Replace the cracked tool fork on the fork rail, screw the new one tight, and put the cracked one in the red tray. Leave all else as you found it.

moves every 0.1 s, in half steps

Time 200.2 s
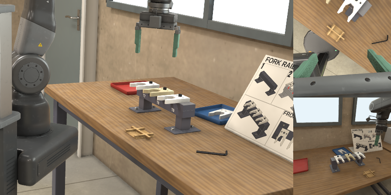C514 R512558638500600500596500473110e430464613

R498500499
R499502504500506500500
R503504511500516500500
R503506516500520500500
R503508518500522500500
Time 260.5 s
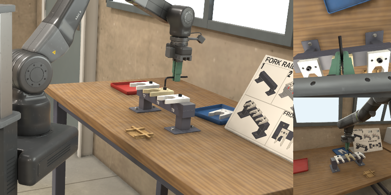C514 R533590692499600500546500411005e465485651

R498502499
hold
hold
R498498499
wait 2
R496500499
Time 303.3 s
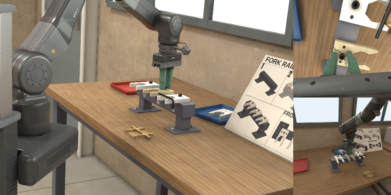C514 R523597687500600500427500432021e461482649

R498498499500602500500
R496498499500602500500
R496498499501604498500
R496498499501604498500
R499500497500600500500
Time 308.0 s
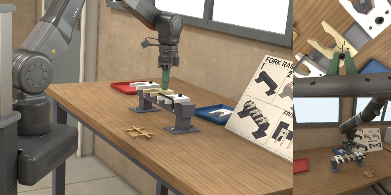C514 R524597688500600500509500600012e461482649

R498494499500400500500
R498494499501418498500
R498494499501442498500
R498494499500468500500
hold
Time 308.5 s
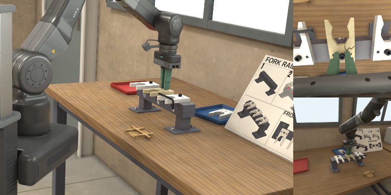C514 R524597688500600500448500585012e461482649

hold
R498494499501500498514
R498494499501500498509
hold
hold
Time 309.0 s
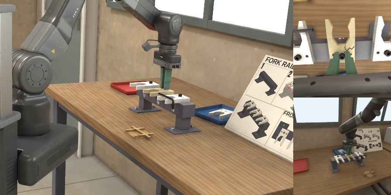C514 R524597688501600500446500584013e461482649

hold
hold
R497500497500504500500
R497500497500522500500
R498498499500544500500
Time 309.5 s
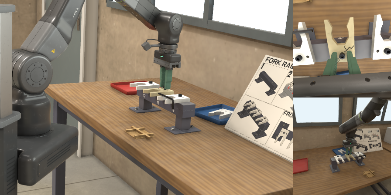C514 R524596688501600500452500588021e461482649

R498498499500572500500
R498498499500594500500
R497498497500602500500
R497498497500602500500
R496498499500602500500
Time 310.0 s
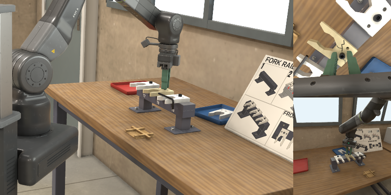C514 R524596688500600500524500597021e461482649

R498498499500604500500
R498498499500604500500
R499498497500602500500
R497498497500602500500
R497498497500604500500
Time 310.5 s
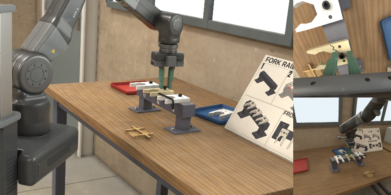C514 R524596687500600499597501525021e461482649

R496498499500604500500
R498500499500604500500
R496500499500602500500
R496498499500602500500
R498498499500604500500
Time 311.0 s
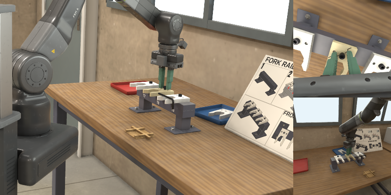C514 R523596687499600500575501434021e461482649

R498498499500604500500
R498498499500602500500
R496498499500602500500
R496498499500604500500
R498498499500604500500
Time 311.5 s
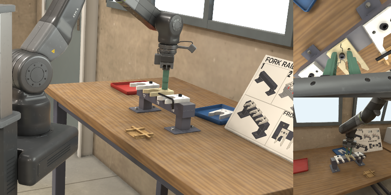C514 R523597687499600500497500400021e461482649

R499498497500602500500
R497498497500602500500
R497498497500604500500
R498498499500604500500
R498498499500602500500
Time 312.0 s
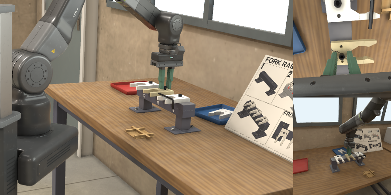C514 R523597688499600501410500456021e461482649

R498498499500602500500
R497498497499604497500
R497498497499600497500
R498498499500582500500
R498498499500558500500
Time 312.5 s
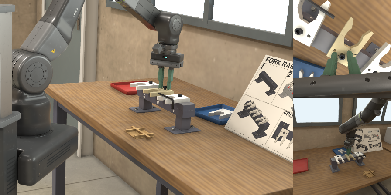C514 R523596688500600500407500538021e461482649

R498498499500532500500
hold
R496498499
hold
R498498499500498500479
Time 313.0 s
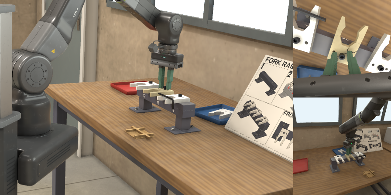C514 R523597688500600500417500556021e461482649

hold
hold
hold
hold
hold
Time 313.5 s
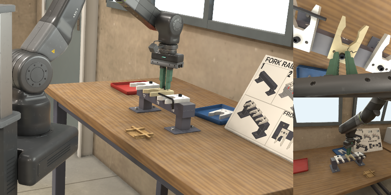C514 R523597688500600500417500555012e461482649

R496498499501498498500
R496498499501480498500
R496498499500456500500
R496498499500428500500
R497498497500406500500
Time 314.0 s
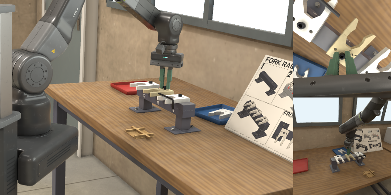C514 R523597688501600500401501517012e461482649

R497498497500398500500
R498498499500398500500
R496498499500398500500
R497498497500396500500
R496498499500396500500
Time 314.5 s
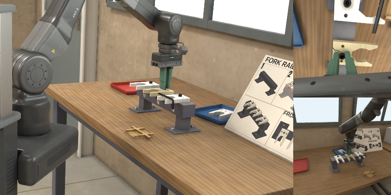C514 R523596688500600501431500428012e461482649

R496496499500398500500
R496496499500398500500
R497496497500396500500
R497496497500396500500
R499496497500398500500
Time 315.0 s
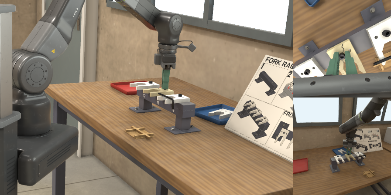C514 R523596687500600500521501402012e461481649

R499496497500398500500
R498496499500396500500
R498496499500396500500
R498496499500396500500
R498494499500398500500
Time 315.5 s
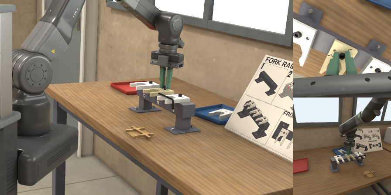C514 R524596687499600500593501463012e461482649

R498494499501398498500
R499496497501396498500
R499496497500396500500
R499496497500398500500
R499496497500398500500
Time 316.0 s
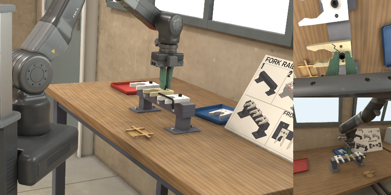C514 R524596688500600499583501556012e461482649

R497496497500396500500
R497494497501396498500
R497494497501396498500
R497494497500396500500
R497494497500398500500
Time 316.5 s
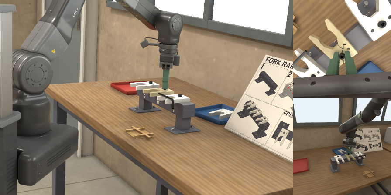C514 R524596688500600500500500600012e461482649

R497496497500402500500
R497496497500418500500
R497496497500440500500
R497496497500468500500
hold
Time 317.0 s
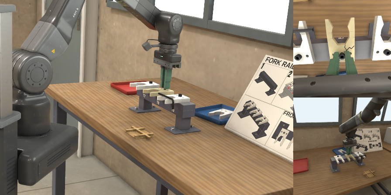C514 R524596688500600500447500585012e461482649

hold
R497496497500502500515
R497496497500502500509
hold
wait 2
R498498499
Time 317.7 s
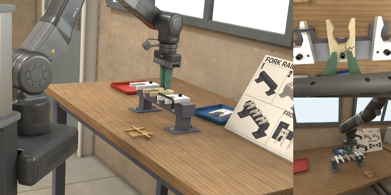C514 R524596688500600500447500585021e461481648

R498500499500504500500
R498500499500522500500
R498498499500544500500
R498498499500572500500
R499498497500592500500
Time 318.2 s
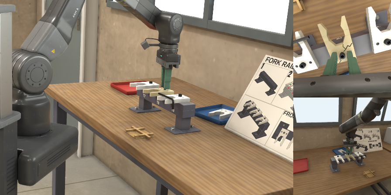C514 R524596688500600500477500597021e461482649

R499498497500600500500
R496498499500604500500
R496498499500604500500
R496498499500602500500
R496498499498602499500
